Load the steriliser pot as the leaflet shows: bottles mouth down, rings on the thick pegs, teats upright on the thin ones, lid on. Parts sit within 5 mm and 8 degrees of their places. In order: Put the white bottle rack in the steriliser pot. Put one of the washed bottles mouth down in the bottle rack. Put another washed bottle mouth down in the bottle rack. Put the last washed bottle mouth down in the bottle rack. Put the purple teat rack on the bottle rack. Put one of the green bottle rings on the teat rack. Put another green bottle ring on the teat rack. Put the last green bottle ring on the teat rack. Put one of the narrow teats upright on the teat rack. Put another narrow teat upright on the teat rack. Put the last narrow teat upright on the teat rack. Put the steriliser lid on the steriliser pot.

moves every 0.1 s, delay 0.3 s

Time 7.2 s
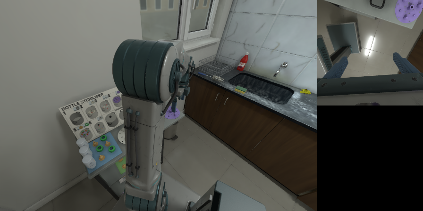C541 R528610375500600500550500586110e496523298 E440542

hold
B497500495
B488500484
B476501467
B464502451
R503500499 B456502439
R502500499 B450503433
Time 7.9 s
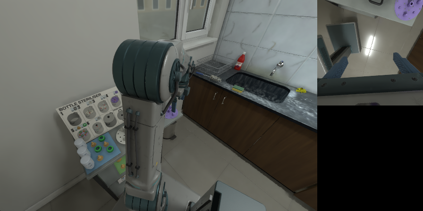C541 R528610375500600500550500586110e495523298 E440542

B447503428
B447504428
B451503434
B457503443
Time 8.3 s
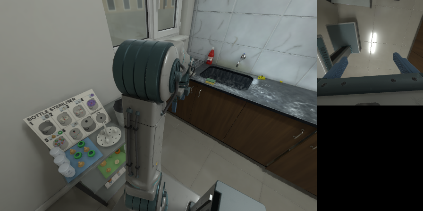C541 R528610375500600500550500586110e496523298 E440542

B466502457
B477501471
R498500501 B490501488
R496500501 B503500491
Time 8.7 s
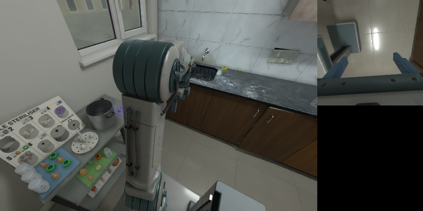C541 R528610375500600500550500586110e496523298 E440542

R497500501 B517500479
B530499458
R500500501 B541498441
B547497432
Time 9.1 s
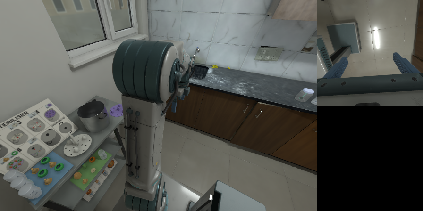C541 R527610375500600500550500587110e495523298 E440542

B549497431
R501500500 B546497435
B540498445
B530499460
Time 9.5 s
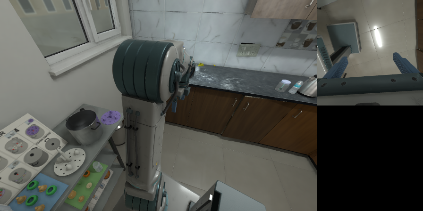C541 R528610375500600500550500586110e498523297 E440542

R500500500 B517499478
B507500497
R500500499 B509500517
B520500535
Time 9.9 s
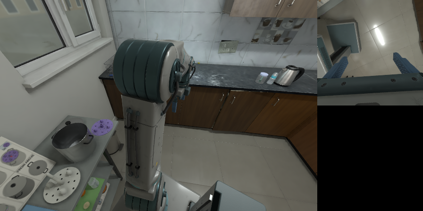C541 R528610375500600500550500586110e497523297 E440542

B532501550
R496500502 B540502562
B544503569
B546503569
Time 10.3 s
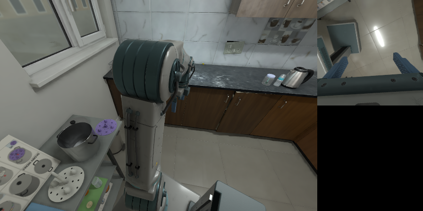C541 R527610375500600500550500586110e497523297 E440542

B544502566
B539502558
B531501548
B521501533
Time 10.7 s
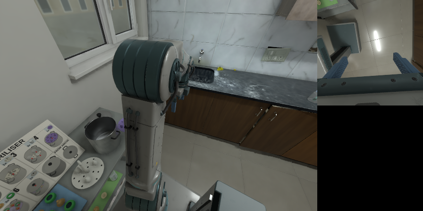C541 R527610375500600500550500587110e499523297 E440542

R502500499 B510500515
hold
hold
hold
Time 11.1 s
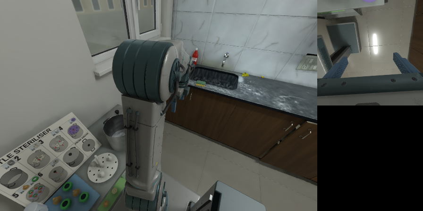C541 R528610375500600500550500587110e497523298 E440542

R500500500
hold
hold
hold
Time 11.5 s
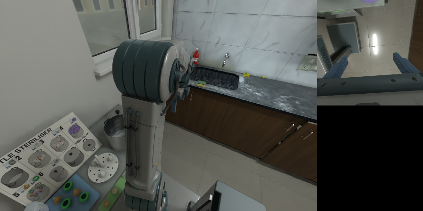C541 R528610375500600500550500586110e496523298 E440542

hold
E514504
E541511
E575519
E604527
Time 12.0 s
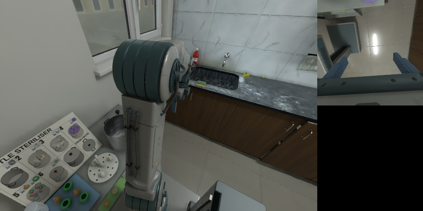C541 R528610375500600500550500586110e496523298 E440542

E619531
E617530
E596525
E562516
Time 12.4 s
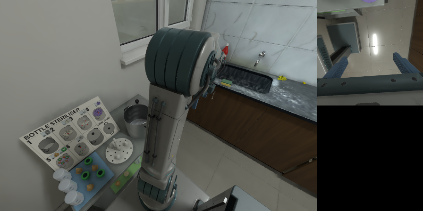C546 R572608360500600500575500567110e518521297 E458546

hold
hold
hold
hold
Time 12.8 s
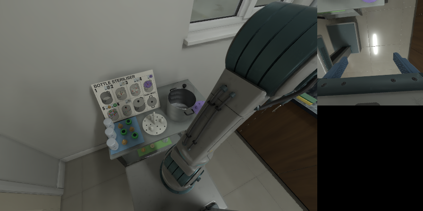C551 R615606327500600500594500535110e542519287 E479552

hold
hold
R493504507500500500494
R484508516500500500482
R473513525500499500500
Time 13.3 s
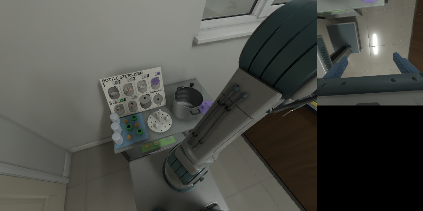C552 R619606322500600500595500531110e544519286 E482552

R465516530500499500488
R459516531500499500500
R457515530500499500487
R455516528500499500500
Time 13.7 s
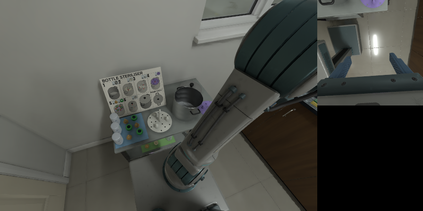C552 R611610330500600500595500532080e543519286 E482552

R454516527500499500488
R453515524501498500500
R453515522501498501489
R453515520
